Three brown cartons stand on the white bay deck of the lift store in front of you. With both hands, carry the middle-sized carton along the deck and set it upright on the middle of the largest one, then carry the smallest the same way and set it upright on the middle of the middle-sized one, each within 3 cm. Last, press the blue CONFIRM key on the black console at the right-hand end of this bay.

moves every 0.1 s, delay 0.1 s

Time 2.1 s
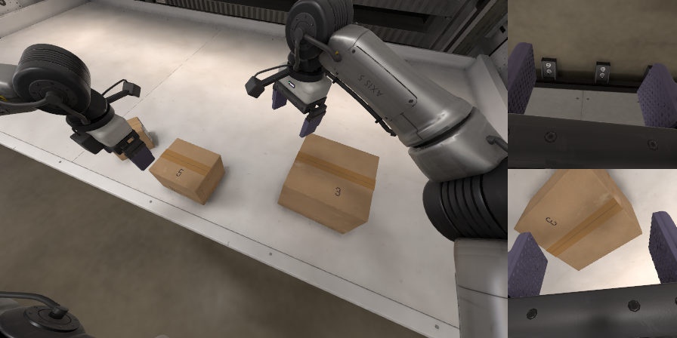C558 R523574330497600501447498585094e573550269 L430584312500600500589500454094e358535272 E523558

hold
B500505500
B500517501
B500533502
B499547502
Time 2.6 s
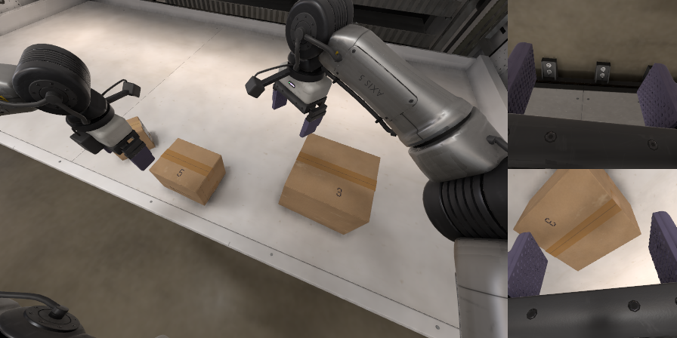C558 R524574330498600500447498585094e574550268 L430584312501600500589499454094e359535271 E523558

B499555502
B500555502
B500549502
B499538502
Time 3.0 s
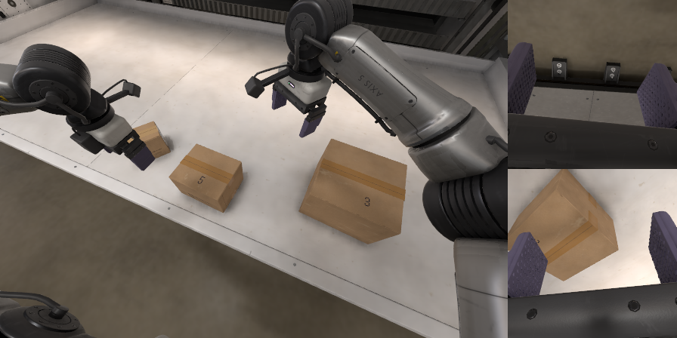C558 R523574330497600501447498585094e576550267 L429583312500600500589500454094e361535270 E523558

B500522501
hold
hold
hold
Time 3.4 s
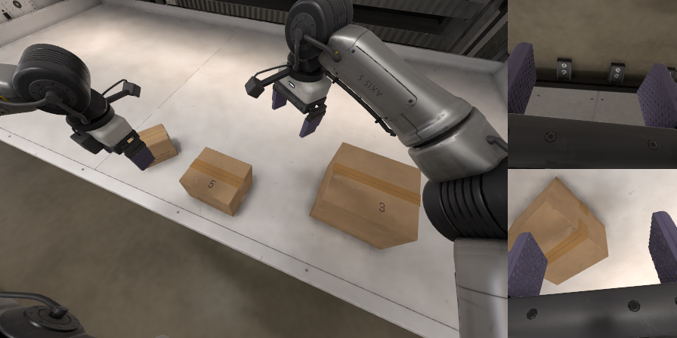C558 R523574331498600501447498585094e573550269 L430584312501600500589500454094e358535271 E523558

hold
hold
hold
hold
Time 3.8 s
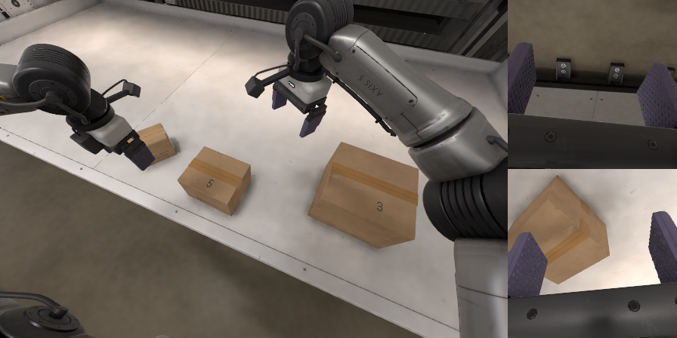C558 R523574330497600501447498585094e574550269 L430583312500600500589500454094e358535271 E523558

hold
hold
hold
E499500
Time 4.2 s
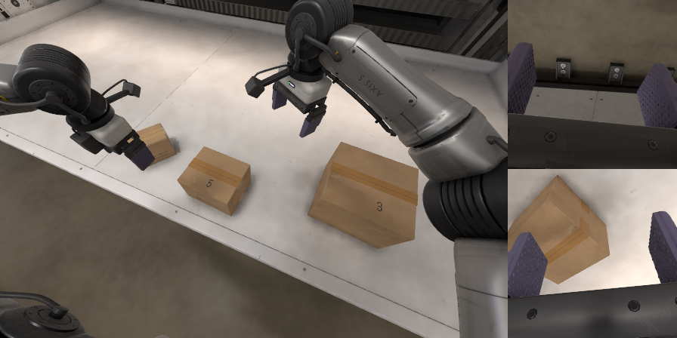C558 R523574330497600501447498585094e573550269 L430584312500600500589500454094e358535272 E523558

E484494
E457485
E429476
E416471
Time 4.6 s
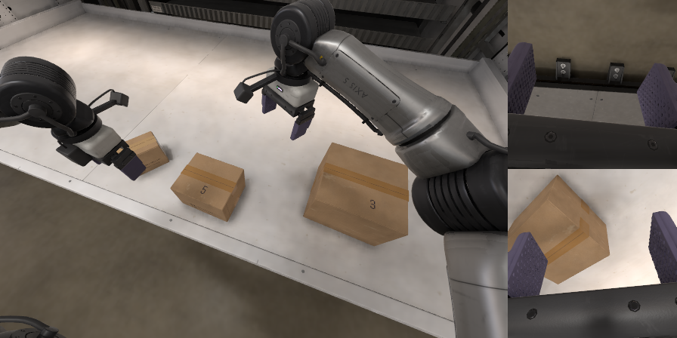C556 R510574332497600500436498577094e568551277 L420584301500600500594500466094e354535251 E515556

E425474
E451483
hold
hold
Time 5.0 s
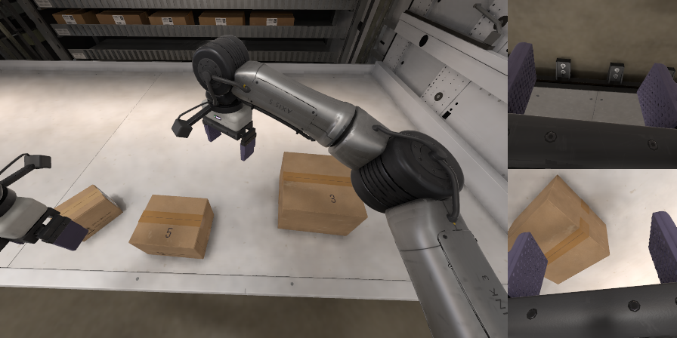C551 R485576330497600500419498559094e555553291 L405586278500600500599500490094e354537214 E501551

hold
hold
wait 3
L497500502501500499500
L492500507503500498500
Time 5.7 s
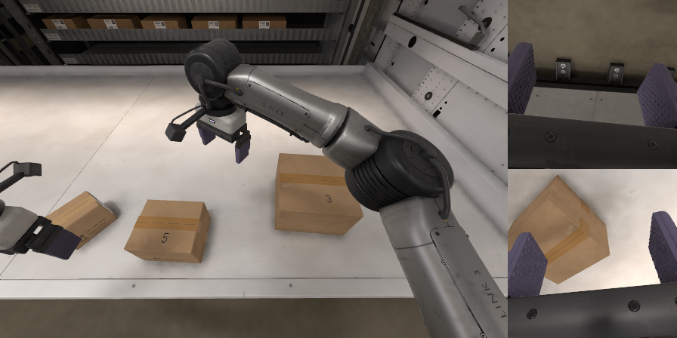C550 R483576330497600500418498558094e553553292 L404586276501600501600499492094e354538211 E500550

L485501512505499497500
L477503517507499496500
L471505521508499495500e490533492
L466509525509499494500e491539494
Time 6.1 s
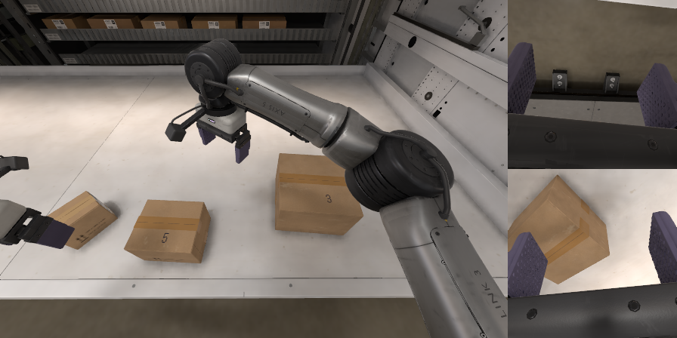C550 R483576330497600500418498558094e554553292 L397587282506599509600495492094e351545209 E500550

L464514527510499494500e492547497
L464520529510500494500
L467526531509502494500e497555508
L473532533508503495500e502553513
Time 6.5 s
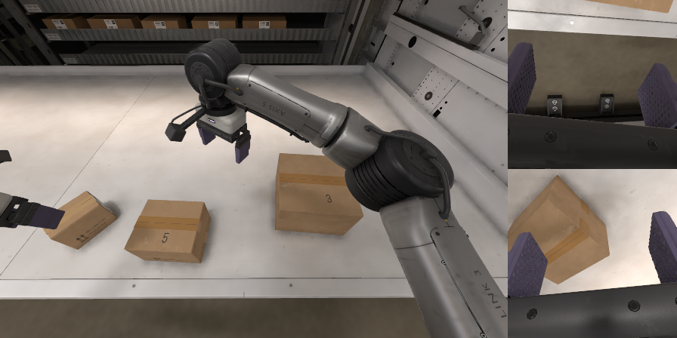C550 R483576329497600500418498558094e554553292 L380595295517596523598485491094e348570209 E500550

L479534533507503497500e506551519
L487534534505504497500e509547523
L494534533504505498500e512542526
L500530530503505499500e513536525
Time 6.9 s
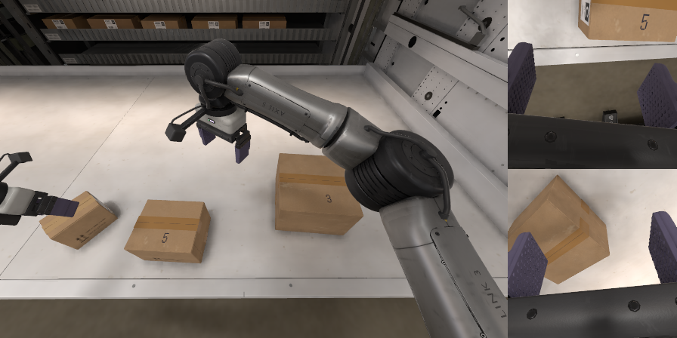C550 R483576329497600500418498558094e554553292 L374609309523593529597481483094e352590218 E500550

L503526526503505500500
L504520521502505500500
L504513514
L503506507501502500500
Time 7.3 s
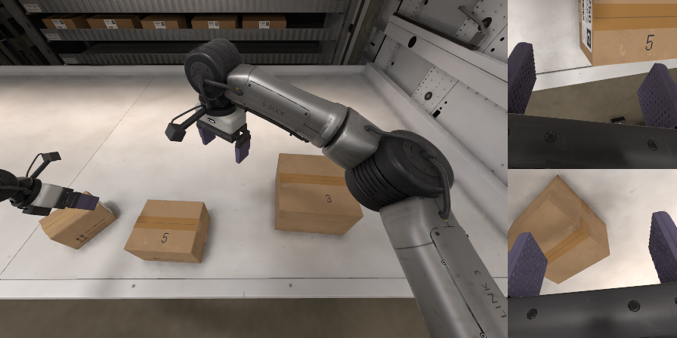C550 R483576330497600500418498558094e553553292 L376618318526592530595481477094e356599226 E500550

L501502502
hold
hold
hold
R499502499500503501500
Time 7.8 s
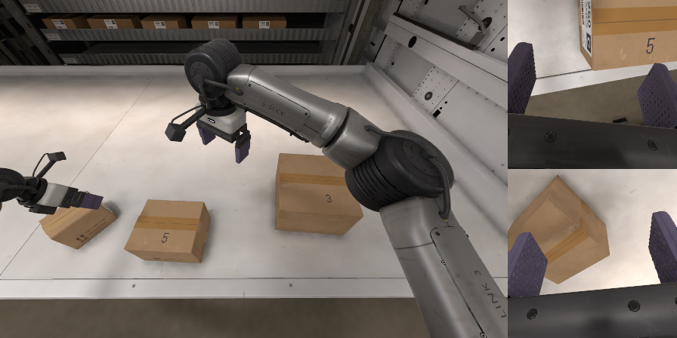C550 R483576329497600500418498558094e553553292 L376618318526592530595481476094e356600226 E500550

R498505497500507502500e505498500 L499501500500499500500
R497509495500512503500e508496500 L498502499
R497510495499515504500e510500500 L498502498501499500500
R496512494499517505500 L498502498
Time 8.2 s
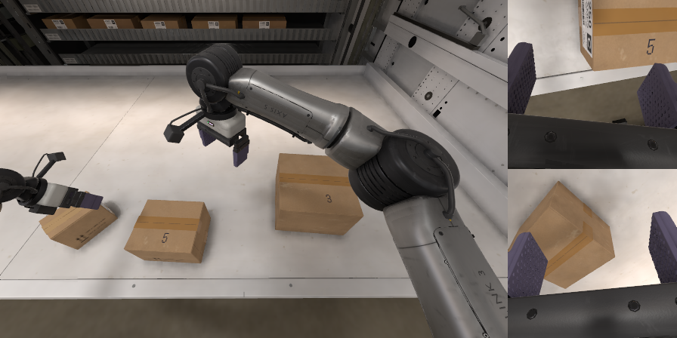C550 R483578328495600500424496565094e555552292 L376619318526592530595481476094e356600226 E500550

R496513493499518506500 L497502498501499500500
R495513493500519506500 L497502499501499500500
R495513494500519505500 L497503499501499500500
R496513494499519505500 L497503499
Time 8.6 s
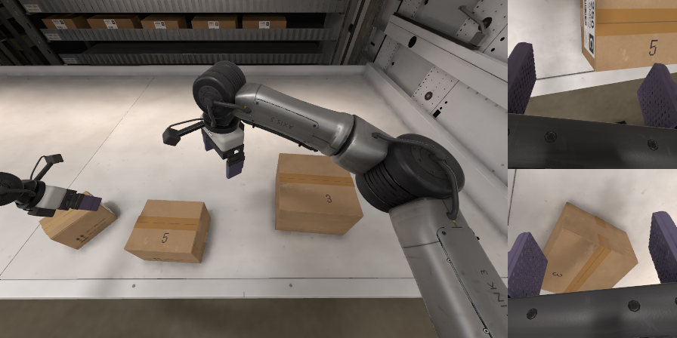C550 R481584325486599502447491584094e560556293 L375620317525591532596482478094e355599224 E500550

R496513494499518506500 L497502498502499500500
R496513494499518506500 L498502498
R495513493499519505500 L498503498
R495513493500519505500 L497503499501499500500
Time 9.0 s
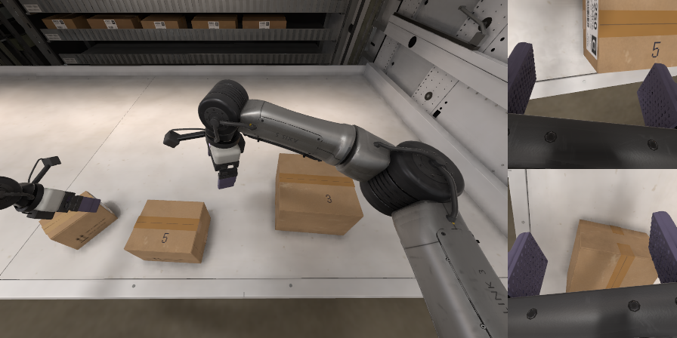C550 R479590323480598505473489596094e564560293 L374621317525591534596482478094e355599222 E500550

R496513494500518505500 L497502499
R496513494499518506500 L497502498501499500500
R496513494499519506500 L497502498501499499500
R496513494499519505500 L497502498502499499500
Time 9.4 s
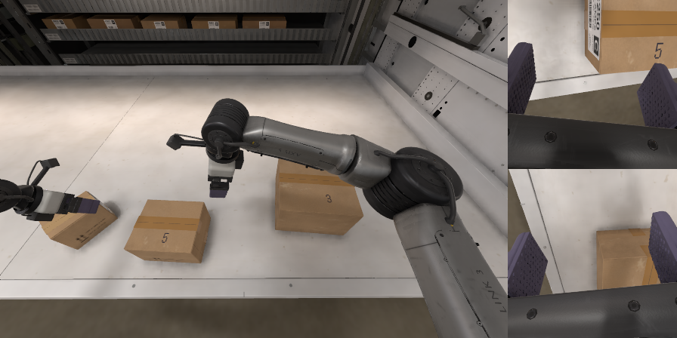C550 R477594321475596511497488599094e566563293 L372622316524590536596482479094e354598220 E500550

R496513494500518505500 L498503498
R496513494500519505500 L498503499
R496513494499519505500 L498502499501499500500
R496513494499518506500 L497502499
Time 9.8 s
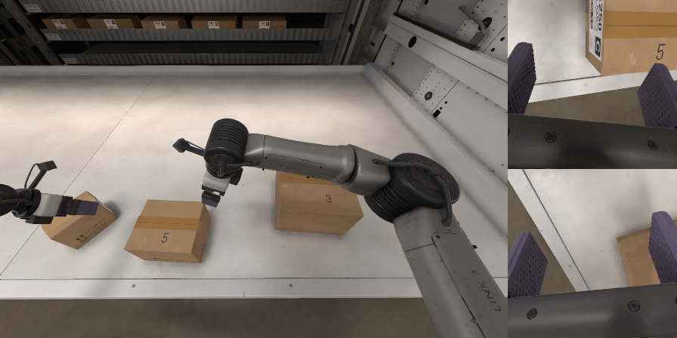C550 R475600318471594518529490595094e568567293 L371623315525589538596482480094e353598218 E500550

R496513494500518506500 L497503498501499500500
R497513494500519505500 L497503498501499500500
R497513494499519505500 L497502498502499500500
R496513494499519505500 L497502498e500502496
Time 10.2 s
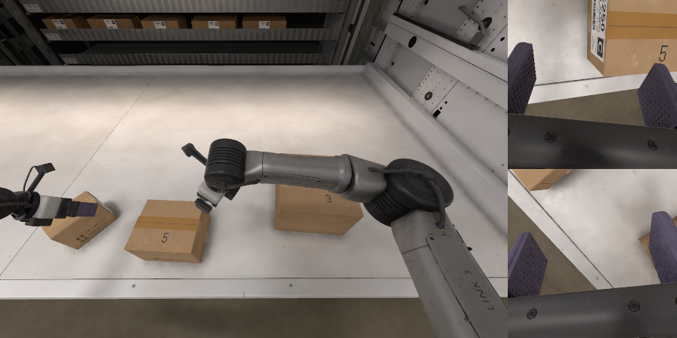C550 R474605316470592525551493586094e568570293 L370624315524589539596482481094e353597216 E500550

R496513494500518505500 L497502498
R497513494500518505500 L498503499501499500500
R497513494499519506500 L498502499
R496513494499519506500 L498502498501499500500
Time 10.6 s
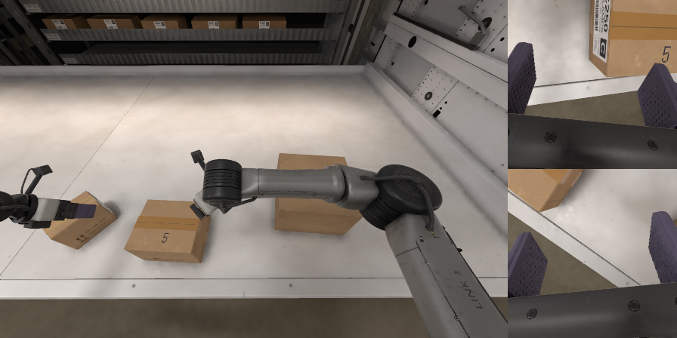C550 R472611313471590533575499567094e567576293 L369625314524588542597482482094e353598214 E500550

R496513494499519505500 L497502498501499499500
R497512494500518505500 L497503498501499499500
R497513494500518505500 L497503499501499500500
R497513494500519505500 L497502499502499500500
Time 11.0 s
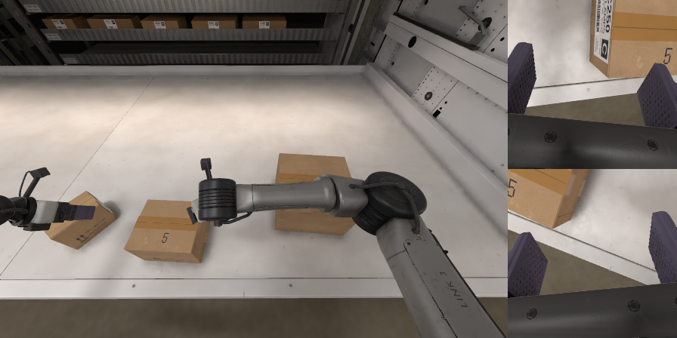C550 R471617310474588540589507544094e564581293 L368626313524587543597482483094e353598213 E500550

R497513494499519505500 L497503498
R497512494499518505500 L497502498
R498512494500517505500 L498502499501499500500
R498510496500515504500 L498502499
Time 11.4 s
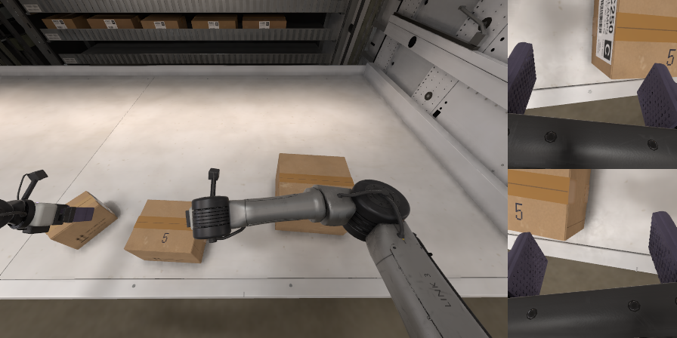C550 R470622308479586546597514518094e560587292 L367627313524586545597482483094e352598211 E500550

R498510495500512503500 L498502499
R497510495500507502500 L498502498501500500500
R497511494500503501500 L498502499
R498508496 L499502499
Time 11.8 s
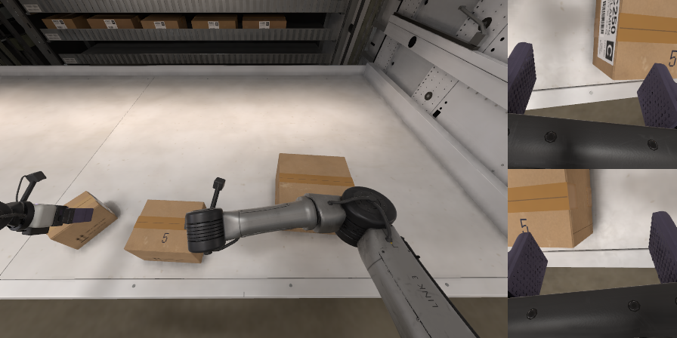C550 R469626306482585549598518504094e558591291 L366627312523586546597482484094e352598210 E500550

hold
hold
hold
R500502500 L500502500
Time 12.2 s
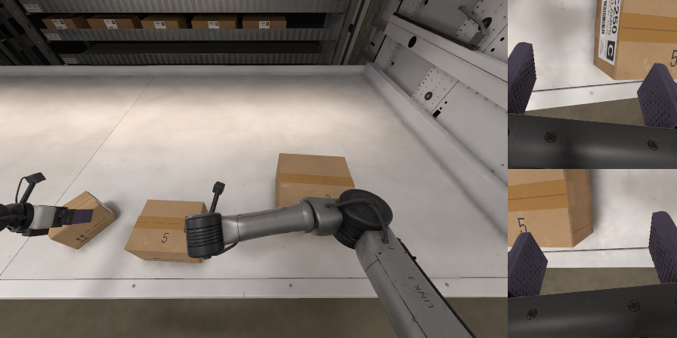C550 R468628305482585549598518504094e557592291 L366628312523586546597482484094e352598209 E500550

R500508500e501505501 L500507500e500507500
R500516500e501513501 L500516500e500516500
R501522500e500521500 L500523499e500522500
R501527499e501524499 L500527499e501524500
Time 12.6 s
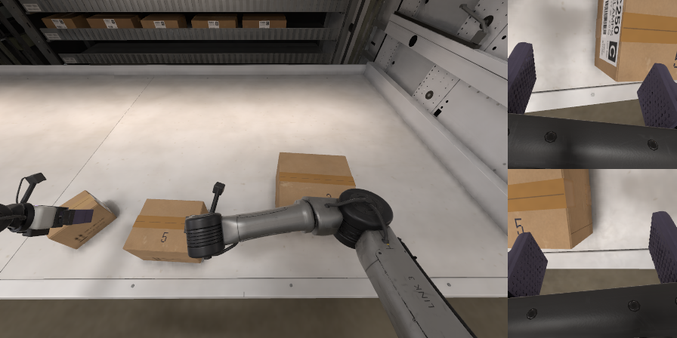C550 R468628305482585549598518504094e558593291 L366628312523586546597482484094e352599209 E500550

R500524500e500522500 L500523500e501522500
R500521500e500521500 L500522500e500521501
R500520500e500521500 L500520500e500520500
R500520500e500520500 L500520500e500520500
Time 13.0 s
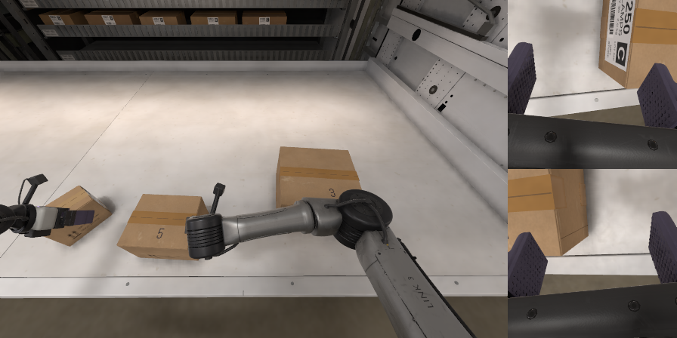C550 R468630305482585549598518504094e558593291 L366630312523586546597482484094e353600209 E500550

R500519500e500519500 L500519500e500519501
R500518500e500519500 L500518500e500519501
R500517500e500518500 L500516500e499518500
R500512500e500515501 L500512500e499516501
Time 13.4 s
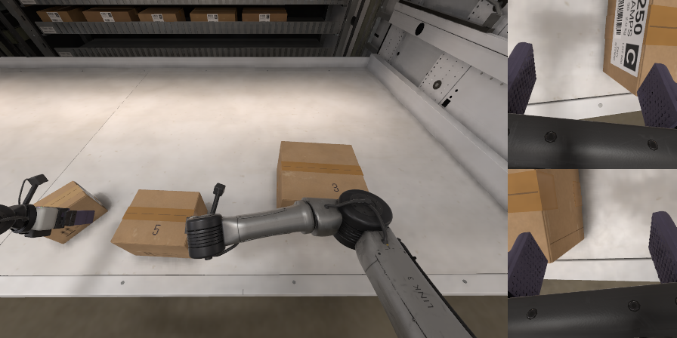C550 R468630305482585549598518504094e558593291 L366630312523586546597482484094e353600209 E500550

hold
hold
hold
R499502500
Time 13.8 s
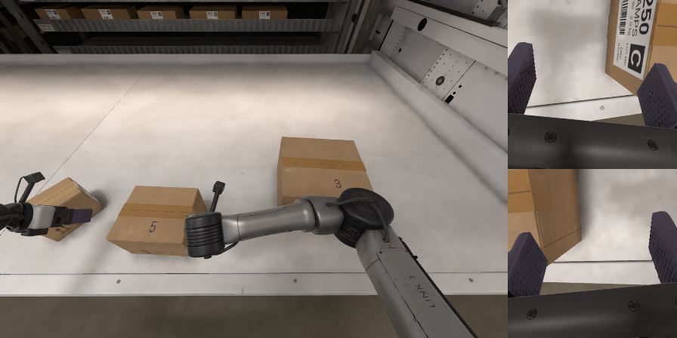C550 R468628305482585549598518504094e558591291 L366628312523586546597482484094e352598209 E500550

hold
R500503501 L501503501
R499510506 L502510506
R498519512 L504519511
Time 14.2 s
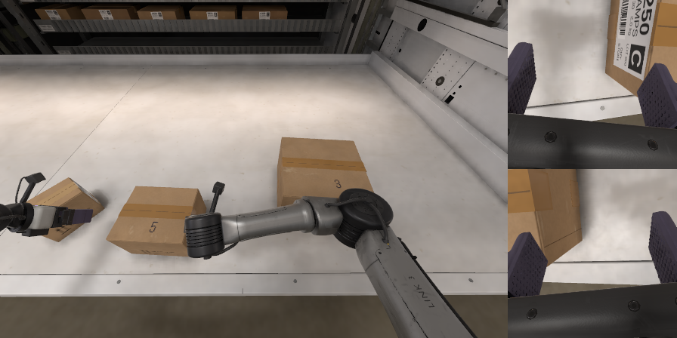C550 R468628305482585549598518504094e557592291 L366628312523586546597482484094e352598210 E500550

R496529517 L506530516
R495535519 L507536519500499500500
R495537519 L508537519
R495534517 L508533516
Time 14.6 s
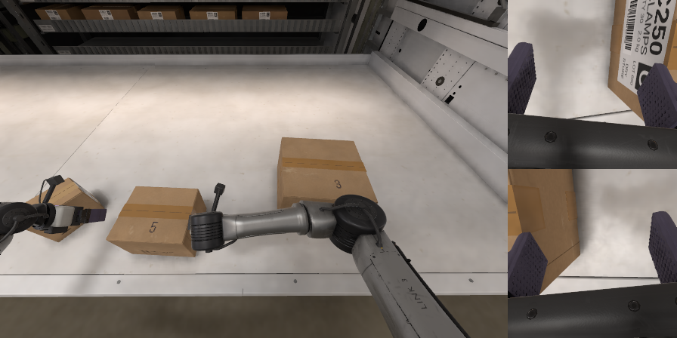C550 R466641312483586549598518504094e556599289 L368641319523586546597482484094e358609217 E500550

R494528514 L508528512
R493523510 L508523509
R494517507 L506517506
R494512504 L506512504
